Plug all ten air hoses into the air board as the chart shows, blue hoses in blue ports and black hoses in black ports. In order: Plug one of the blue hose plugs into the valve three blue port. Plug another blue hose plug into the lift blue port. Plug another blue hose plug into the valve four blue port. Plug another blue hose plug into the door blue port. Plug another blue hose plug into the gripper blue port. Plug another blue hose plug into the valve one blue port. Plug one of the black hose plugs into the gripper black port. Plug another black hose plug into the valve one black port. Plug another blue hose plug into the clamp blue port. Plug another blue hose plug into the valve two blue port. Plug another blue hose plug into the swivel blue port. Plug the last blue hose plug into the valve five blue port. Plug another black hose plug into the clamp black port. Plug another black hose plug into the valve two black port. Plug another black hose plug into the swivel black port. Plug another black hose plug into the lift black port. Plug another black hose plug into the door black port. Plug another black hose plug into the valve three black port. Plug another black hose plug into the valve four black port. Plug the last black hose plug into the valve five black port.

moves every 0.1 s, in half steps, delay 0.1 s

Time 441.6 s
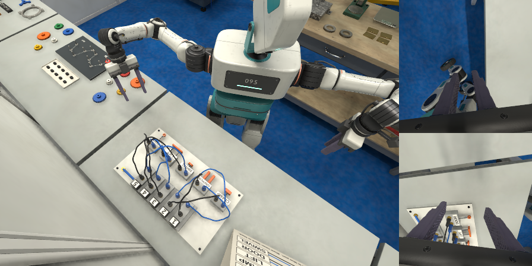C561 R429690410519593469585500553080e451658488 L628684335493600506440500420028e689643374

R508502511
hold
hold
hold
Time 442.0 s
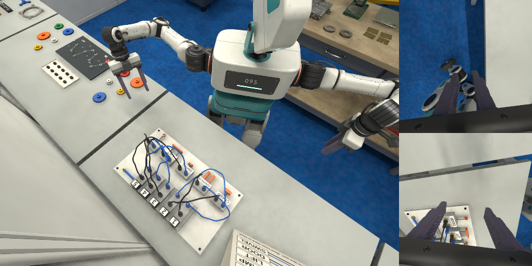C561 R431691412519593469585500552080e454658491 L628684335493600506440500420028e689643374

hold
hold
hold
hold
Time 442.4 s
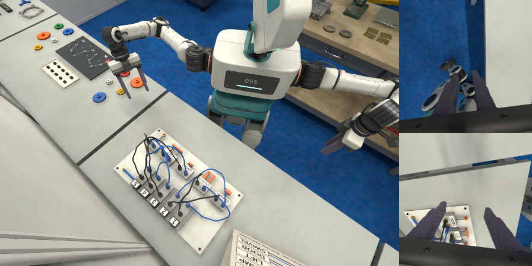C561 R431691412519593469585499552080e454658491 L628684335493600506440500420028e689643374

hold
hold
hold
